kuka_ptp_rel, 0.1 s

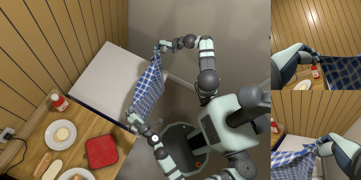R joints 154 -15 -111 131 -72 -20 31, 281 -458 465, 49 19 -85, 36 -93 0, 0, tips 12 36 103, 18 48 105, 3 48 105, -11 44 103. L joints 90 15 95 97 7 20 -58, 502 -214 399, 8 -83 -55, -65 37 -67, 0, tips 12 -40 104, 21 -44 106, 4 -37 104, -11 -38 102. Torso joints 826. Camera 609 90 1417, -15 -36 -92, -96 28 5

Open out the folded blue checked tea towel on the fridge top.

R: PTP_REL {A1 0.32, A2 0.37, A3 -0.29, A4 0.17, A5 0.07, A6 -0.15, A7 -0.75}
L: PTP_REL {A1 0.06, A2 -0.08, A3 -0.03, A4 0.56, A5 0.02, A6 0.63, A7 0.12}
L: GRIP(0.5)
